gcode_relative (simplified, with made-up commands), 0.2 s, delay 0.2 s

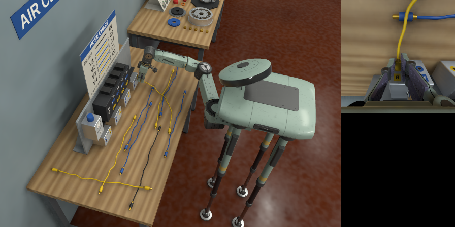R 775 -278 55, 24 1 -97, -2 100 0, 14. Base. Camera 216 1169 1528, 15 -63 -76, -96 -28 4

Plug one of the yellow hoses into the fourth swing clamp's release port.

G91 G1 X0.2 Y0.2 Z0.4 A-0.1 B0.3 C0.0 S0.2
